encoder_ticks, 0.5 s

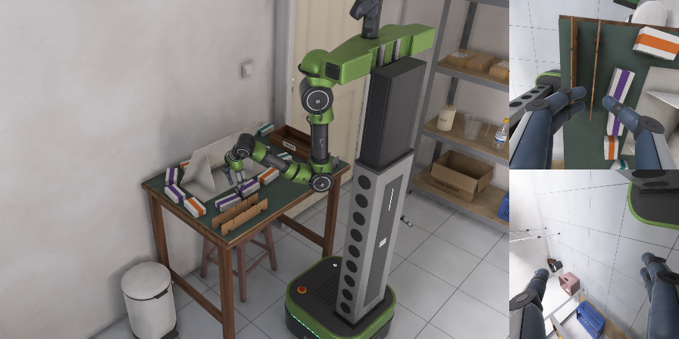R joints -15 -19 42 1 -104 1, -98 -267 611, -64 -17 -75, 73 18 -66, 126, tips 0 -75 146, 12 74 147, -12 74 147. L joints 48 -12 135 28 -92 143, 327 422 986, 0 0 -100, 100 5 0, 24, tips 0 21 145, 12 -20 146, -12 -20 146. Torso joints 687. Base. Camera -975 1472 2168, 62 -56 -55, -67 -74 0
1879,1835,2527,2055,861,2057,126,0,-75,146,12,74,147,-12,74,147,2599,1907,3589,2361,999,3675,24,0,21,145,12,-20,146,-12,-20,146,687,0,0,2048

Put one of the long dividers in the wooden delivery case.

1877,1843,2510,2056,870,2058,126,0,-75,146,12,74,147,-12,74,147,2600,1904,3586,2362,1004,3672,24,0,21,145,12,-20,146,-12,-20,146,633,0,0,2048
